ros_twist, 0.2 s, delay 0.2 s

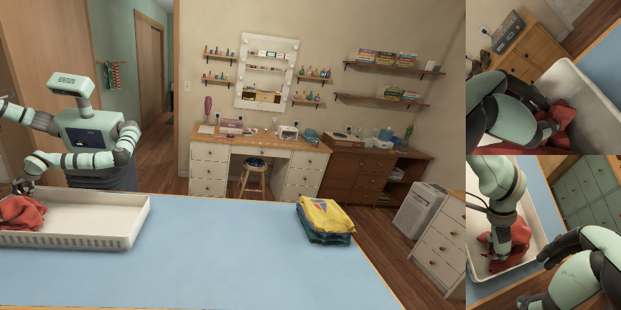R 446 -153 1142, -22 -10 -97, 87 43 -24, 44, tips 12 11 104, 18 68 106, 3 68 105. L 492 -78 881, 0 0 -100, -4 100 0, 1, tips 15 -35 103, 20 -49 105, 3 -49 105. Base. Camera 1320 692 1514, -91 12 -41, 8 99 11

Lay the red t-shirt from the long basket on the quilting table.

right_twist: {linear: {x: 0.000, y: 0.000, z: 0.000}, angular: {x: 0.00, y: 0.00, z: 0.00}}
right_gripper: {position: 0.044}
right_thumb: {thumb_x: 0.000, thumb_y: 0.000, thumb_z: 0.000}
right_index: {index_x: 0.000, index_y: 0.000, index_z: 0.000}
right_middle: {middle_x: 0.000, middle_y: 0.000, middle_z: 0.000}
left_twist: {linear: {x: 0.024, y: 0.044, z: 0.092}, angular: {x: -0.09, y: 0.00, z: 0.02}}
left_gripper: {position: 0.000}
left_thumb: {thumb_x: 0.000, thumb_y: 0.000, thumb_z: 0.000}
left_index: {index_x: 0.000, index_y: 0.000, index_z: 0.000}
left_middle: {middle_x: 0.000, middle_y: 0.000, middle_z: 0.000}
cmd_vel: {linear: {x: 0.000, y: 0.000}, angular: {z: 0.00}}
